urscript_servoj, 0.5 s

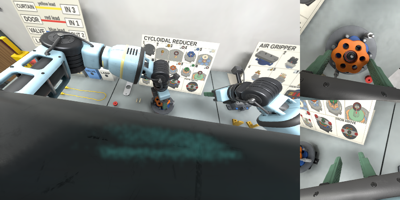R joints 36 54 -36 126 -131 72 24, 443 -235 995, 53 28 -80, 47 -88 0, 40. L joints 93 16 -106 98 -99 67 21, 402 2 932, 5 -11 -99, -90 -44 0, 85. Torso joints 519. Base. Camera 78 12 1429, 53 9 -84, 17 -99 0
servoj([0.6296, 0.9459, -0.6320, 2.1937, -2.2943, 1.2531, 0.4202]) # right
rq_move(163) # right
servoj([1.6207, 0.2714, -1.8474, 1.7090, -1.7273, 1.1752, 0.3586]) # left
rq_move(59) # left
set_torso([0.519])
set_base([0.000, 0.000, 0.0000])

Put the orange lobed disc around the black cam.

servoj([1.6173, 0.2730, -1.8506, 1.7132, -1.7332, 1.1708, 0.3568]) # left
rq_move(82) # left
